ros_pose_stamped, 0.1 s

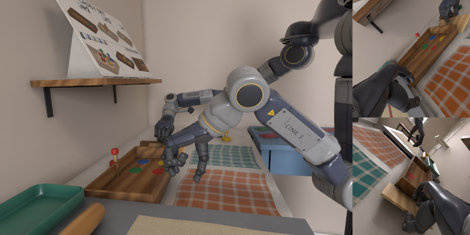R 594 -156 839, 6 21 -98, -4 98 21, 22, tips 17 21 107, 17 72 108, 6 44 74, -10 40 66, -21 39 59. L 441 233 905, 10 -4 -99, -95 30 -10, 41, tips 15 -19 124, 23 -75 125, 6 -75 125, -10 -40 66, -22 -39 60. Base. Camera 359 670 1114, 22 -96 -17, -98 -22 -3
right_pose: {position: {x: 0.5942, y: -0.1560, z: 0.8394}, orientation: {x: -0.019, y: 0.994, z: 0.104, w: 0.030}}
right_gripper: {position: 0.0219}
right_thumb: {thumb_x: 0.0171, thumb_y: 0.0207, thumb_z: 0.1066}
right_index: {index_x: 0.0169, index_y: 0.0718, index_z: 0.1078}
right_middle: {middle_x: 0.0064, middle_y: 0.0435, middle_z: 0.0741}
right_ring: {ring_x: -0.0097, ring_y: 0.0400, ring_z: 0.0658}
right_little: {little_x: -0.0213, little_y: 0.0392, little_z: 0.0593}
left_pose: {position: {x: 0.4415, y: 0.2329, z: 0.9053}, orientation: {x: -0.589, y: 0.806, z: -0.043, w: 0.029}}
left_gripper: {position: 0.0412}
left_thumb: {thumb_x: 0.0152, thumb_y: -0.0187, thumb_z: 0.1242}
left_index: {index_x: 0.0235, index_y: -0.0748, index_z: 0.1253}
left_middle: {middle_x: 0.0059, middle_y: -0.0748, middle_z: 0.1250}
left_ring: {ring_x: -0.0100, ring_y: -0.0402, ring_z: 0.0661}
left_little: {little_x: -0.0215, little_y: -0.0391, little_z: 0.0596}
base: {forward: 0.0000, left: 0.0000, turn_left: 0.000}

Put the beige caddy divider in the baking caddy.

right_pose: {position: {x: 0.5937, y: -0.1487, z: 0.8496}, orientation: {x: -0.017, y: 0.993, z: 0.107, w: 0.053}}
right_gripper: {position: 0.0194}
right_thumb: {thumb_x: 0.0161, thumb_y: 0.0237, thumb_z: 0.1056}
right_index: {index_x: 0.0169, index_y: 0.0719, index_z: 0.1079}
right_middle: {middle_x: 0.0064, middle_y: 0.0438, middle_z: 0.0747}
right_ring: {ring_x: -0.0099, ring_y: 0.0400, ring_z: 0.0663}
right_little: {little_x: -0.0211, little_y: 0.0392, little_z: 0.0597}
left_pose: {position: {x: 0.4415, y: 0.2331, z: 0.9051}, orientation: {x: -0.589, y: 0.806, z: -0.043, w: 0.029}}
left_gripper: {position: 0.0413}
left_thumb: {thumb_x: 0.0153, thumb_y: -0.0185, thumb_z: 0.1242}
left_index: {index_x: 0.0235, index_y: -0.0749, index_z: 0.1252}
left_middle: {middle_x: 0.0058, middle_y: -0.0749, middle_z: 0.1250}
left_ring: {ring_x: -0.0101, ring_y: -0.0403, ring_z: 0.0654}
left_little: {little_x: -0.0212, little_y: -0.0394, little_z: 0.0601}
base: {forward: 0.0001, left: 0.0000, turn_left: 0.000}
